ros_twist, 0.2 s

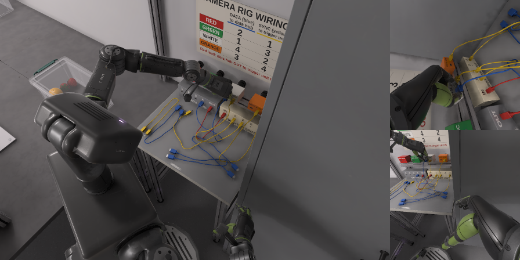R 309 -146 136, -14 61 -78, 98 22 0, 96, tips 15 -12 123, 21 106 124, 4 106 125, -13 107 122, -28 104 102. L 607 279 180, 51 18 -84, -44 89 -7, 3, tips 18 -34 124, 17 -59 125, 7 -45 63, -10 -43 56, -22 -41 51. Base. Camera 61 -356 1085, 30 50 -81, 85 -53 -1

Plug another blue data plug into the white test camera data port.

right_twist: {linear: {x: 0.003, y: 0.002, z: -0.001}, angular: {x: 0.00, y: 0.00, z: 0.00}}
right_gripper: {position: 0.096}
right_thumb: {thumb_x: 0.000, thumb_y: 0.000, thumb_z: 0.000}
right_index: {index_x: 0.000, index_y: 0.000, index_z: 0.000}
right_middle: {middle_x: 0.000, middle_y: 0.000, middle_z: 0.000}
right_ring: {ring_x: 0.000, ring_y: 0.000, ring_z: 0.000}
right_little: {little_x: 0.000, little_y: 0.000, little_z: 0.000}
left_twist: {linear: {x: -0.028, y: -0.039, z: -0.001}, angular: {x: 0.02, y: 0.04, z: 0.23}}
left_gripper: {position: 0.000}
left_thumb: {thumb_x: 0.000, thumb_y: 0.000, thumb_z: 0.000}
left_index: {index_x: 0.000, index_y: 0.000, index_z: 0.000}
left_middle: {middle_x: 0.000, middle_y: 0.000, middle_z: 0.000}
left_ring: {ring_x: 0.000, ring_y: 0.000, ring_z: 0.000}
left_little: {little_x: 0.000, little_y: 0.000, little_z: 0.000}
cmd_vel: {linear: {x: 0.000, y: 0.000}, angular: {z: 0.00}}
